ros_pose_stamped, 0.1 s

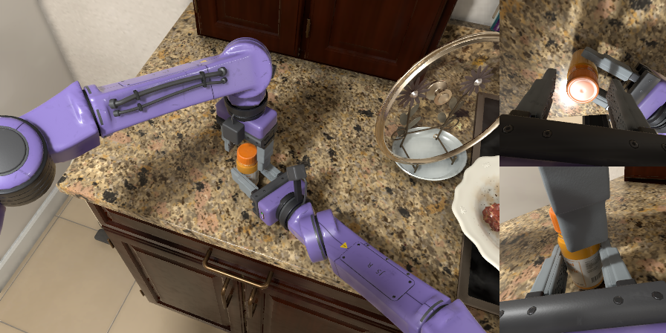R 629 40 43, 52 84 -17, 85 -53 0, 42. L 629 40 99, 0 0 -100, -28 -96 0, 66. Camera 176 -140 748, 54 21 -82, 35 -94 -1
right_pose: {position: {x: 0.6290, y: 0.0402, z: 0.0432}, orientation: {x: -0.669, y: -0.372, z: -0.562, w: 0.314}}
right_gripper: {position: 0.0422}
left_pose: {position: {x: 0.6290, y: 0.0402, z: 0.0988}, orientation: {x: -0.990, y: 0.141, z: -0.001, w: 0.001}}
left_gripper: {position: 0.0658}

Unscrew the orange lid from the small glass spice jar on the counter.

right_pose: {position: {x: 0.6293, y: 0.0403, z: 0.0431}, orientation: {x: -0.669, y: -0.372, z: -0.562, w: 0.314}}
right_gripper: {position: 0.0323}
left_pose: {position: {x: 0.6291, y: 0.0402, z: 0.0987}, orientation: {x: -0.990, y: 0.141, z: -0.001, w: 0.001}}
left_gripper: {position: 0.0258}
